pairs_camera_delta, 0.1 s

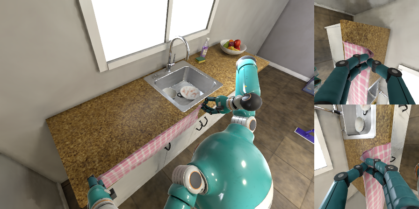R 255 8 765, -48 8 88, 43 89 16, 0, tips 0 -6 146, 12 4 146, -12 4 147. L -208 276 492, -47 6 88, -42 -89 -16, 0, tips 0 8 144, 12 -3 146, -12 -2 146. Camera 1722, 5 -67 -74

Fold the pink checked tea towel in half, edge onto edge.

R: position x=+1 y=+12 z=+10 rotation rx=-2.2 ry=+1.2 rz=-1.2 thumb thumb_x=+0 thumb_y=+29 thumb_z=-19 index index_x=+0 index_y=-23 index_z=-12 middle middle_x=+0 middle_y=-24 middle_z=-14 | L: position x=+1 y=+12 z=+10 rotation rx=-2.3 ry=+1.2 rz=-1.3 thumb thumb_x=+0 thumb_y=-27 thumb_z=-17 index index_x=+0 index_y=+20 index_z=-12 middle middle_x=+0 middle_y=+22 middle_z=-13
